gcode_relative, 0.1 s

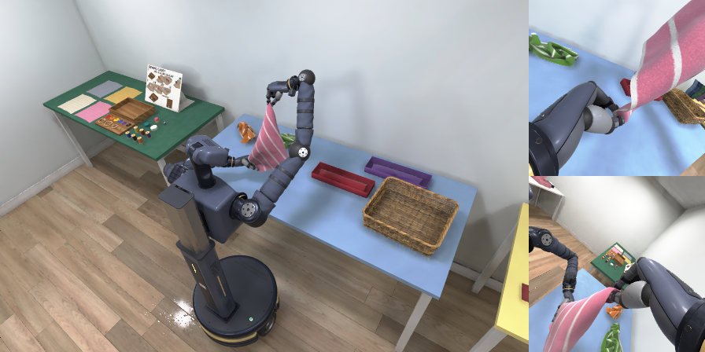R 487 -54 546, -9 39 -92, -18 90 40, 0, tips 14 38 126, 16 53 126, 6 45 63, -11 43 56, -22 42 51. L 435 40 136, 0 -93 -36, -100 0 0, 0, tips 15 -40 125, 16 -53 126, 7 -45 63, -10 -43 56, -22 -42 51. Base. Camera -560 -869 1336, 55 48 -69, 58 -81 -10

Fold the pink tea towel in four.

T1 G91 G1 X1.9 Y-8.4 Z-0.9 A-0.2 B0.3 C-2.8 S0.0
T2 G91 G1 X4.7 Y10.3 Z5.9 A1.2 B0.0 C0.0 S0.0
